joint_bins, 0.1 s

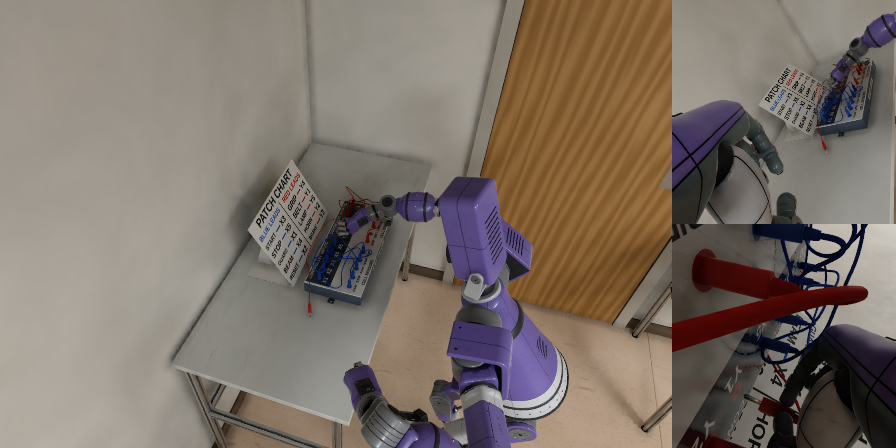R joints 60 66 -44 78 138 -27 -146, 628 -398 98, 89 -14 -44, 16 99 0, 1, tips 17 33 107, 19 55 108, 7 45 64, -10 43 57. L joints 103 112 -41 106 145 -86 -40, 288 381 415, 16 -22 -96, -59 76 -27, 10, tips 18 -29 106, 18 -65 107, 6 -43 75, -10 -40 66. Torso joints 441. Base. Camera 158 894 1466, 25 -67 -70, -94 -34 -1

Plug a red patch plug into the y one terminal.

127 127 128 127 128 128 127 0 129 129 128 128 128 128 128 128 129 128 128 128 128 128 128 128 128 128 128 27 128 128 128 128 128 128 128 128 128 128 128 128 128 128 128 128
